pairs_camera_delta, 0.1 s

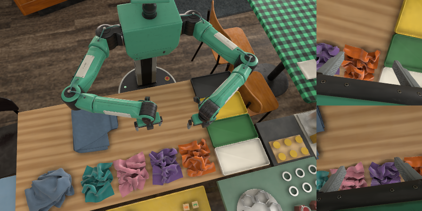R -52 110 1139, -4 40 91, 97 -21 13, 110. L 222 102 1162, -3 41 91, 97 -21 13, 110. Base. Camera 1293, 3 -41 -91

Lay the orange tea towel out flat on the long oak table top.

R: position x=+48 y=+19 z=+6 rotation rx=-0.2 ry=+0.3 rz=-0.1 | L: position x=+29 y=+9 z=+6 rotation rx=+0.0 ry=+0.1 rz=-0.1 | base forward=+0 left=+0 turn_left=+0.0
